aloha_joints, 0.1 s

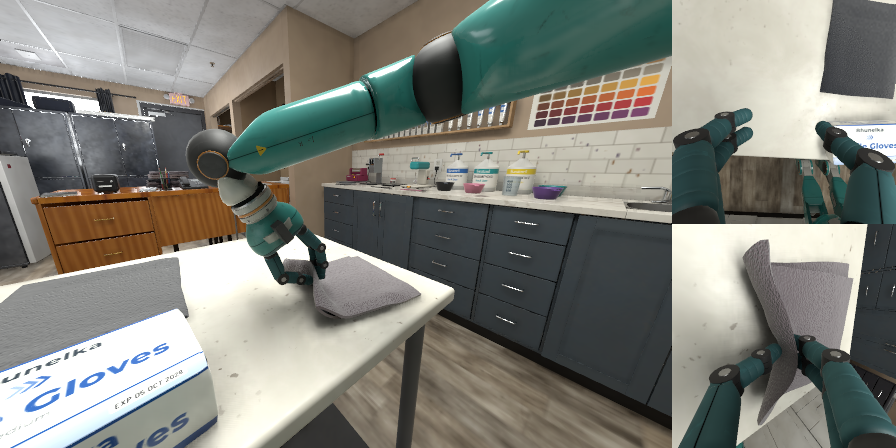R joints 91 47 -89 87 -103 101 -25, 492 -266 894, -5 -54 -84, -7 -84 54, 3, tips 0 -11 146, 12 8 149, -12 10 148. L joints 85 76 -47 104 -91 98 -42, 499 291 1117, 29 0 -96, 1 -100 0, 70, tips 0 44 146, 12 -42 147, -12 -43 147. Torso joints 478. Head -40 14. Camera 179 -60 1082, 74 -63 -25, -65 -76 0
[1.477, 1.320, -0.812, 1.817, -1.590, 1.714, -0.730, 0.55, 0.000, 0.044, 0.146, 0.012, -0.042, 0.147, -0.012, -0.043, 0.147, 1.582, 0.822, -1.557, 1.522, -1.792, 1.769, -0.444, 0.02, 0.000, -0.011, 0.146, 0.012, 0.008, 0.149, -0.012, 0.010, 0.148, 0.478, -0.702, 0.249]

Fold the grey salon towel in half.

[1.477, 1.320, -0.812, 1.817, -1.590, 1.715, -0.730, 0.55, 0.000, 0.044, 0.146, 0.012, -0.043, 0.147, -0.012, -0.043, 0.147, 1.562, 0.825, -1.516, 1.424, -1.738, 1.746, -0.416, 0.00, 0.000, 0.003, 0.141, 0.012, -0.006, 0.143, -0.012, -0.004, 0.142, 0.478, -0.699, 0.248]
